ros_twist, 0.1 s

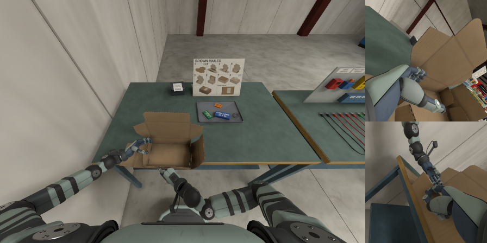R 323 89 886, 34 32 -88, 65 60 47, 0, tips 28 66 79, 25 90 102, 4 34 54, -8 31 50. L 449 188 968, -3 -100 2, -98 4 18, 76, tips 12 5 105, 18 -84 105, 3 -83 105, -11 -84 102. Base. Head 0 50. Camera 129 1 1557, 64 0 -77, 0 -100 0

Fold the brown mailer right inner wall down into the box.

right_twist: {linear: {x: 0.000, y: 0.000, z: 0.000}, angular: {x: -0.04, y: 0.00, z: 0.03}}
right_gripper: {position: 0.000}
right_thumb: {thumb_x: 0.000, thumb_y: 0.000, thumb_z: 0.000}
right_index: {index_x: -0.014, index_y: -0.004, index_z: -0.003}
right_middle: {middle_x: 0.000, middle_y: 0.000, middle_z: 0.000}
right_ring: {ring_x: 0.000, ring_y: 0.000, ring_z: 0.000}
left_twist: {linear: {x: -0.016, y: 0.005, z: -0.027}, angular: {x: -0.09, y: -0.66, z: -0.09}}
left_gripper: {position: 0.075}
left_thumb: {thumb_x: 0.000, thumb_y: 0.000, thumb_z: 0.000}
left_index: {index_x: 0.000, index_y: 0.000, index_z: 0.000}
left_middle: {middle_x: 0.000, middle_y: 0.000, middle_z: 0.000}
left_ring: {ring_x: 0.000, ring_y: 0.000, ring_z: 0.000}
cmd_vel: {linear: {x: 0.000, y: 0.000}, angular: {z: 0.00}}
head: {pan: 0.00, tilt: 0.00}
